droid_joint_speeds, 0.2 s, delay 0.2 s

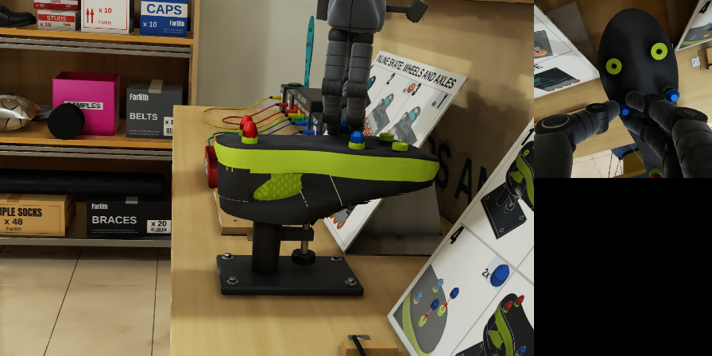R joints 152 20 -131 102 -66 52 -87, 698 -108 210, 0 0 -100, -37 -93 -1, 5, tips 0 -15 177, 15 12 178, -15 11 178. Torso joints 324. Base. Camera 473 -968 359, 14 96 -26, 99 -13 7

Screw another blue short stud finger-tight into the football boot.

[-0.12, 0.11, 0.22, 0.00, -0.23, -0.13, 1.81, 1.00, 0.000, 0.000, 0.000, 0.000, 0.000, 0.000, 0.000, 0.000, 0.000, -0.003, 0.000, 0.000, 0.00]
